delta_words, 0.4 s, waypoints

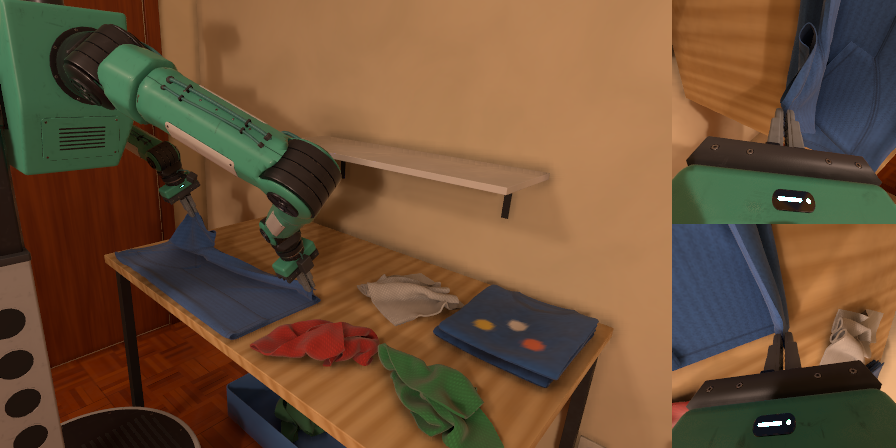R -50 523 1060, 33 88 33, 61 -47 64, 4. L -443 438 1383, 28 91 30, -63 41 -66, 4. Base. Camera 584, 1 32 95, 100 -4 0

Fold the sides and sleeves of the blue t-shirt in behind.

R right 15 up 12 away 15 tipnear 4 tipleft 4 close 1 L right 43 up 25 away 45 tipnear 4 tipleft 4 close 1 B500500500
